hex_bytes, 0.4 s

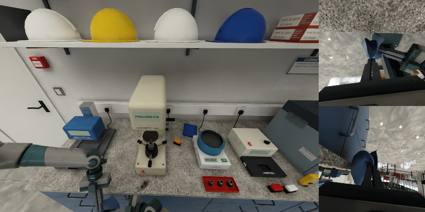R -255 813 143, -88 47 3, -3 1 -100, 5. L -302 729 155, 7 87 -49, 99 0 15, 3. Camera 1658, 0 56 83, 100 0 0

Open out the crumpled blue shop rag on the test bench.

87E85C7B8800800800FFF800800800800800800F60
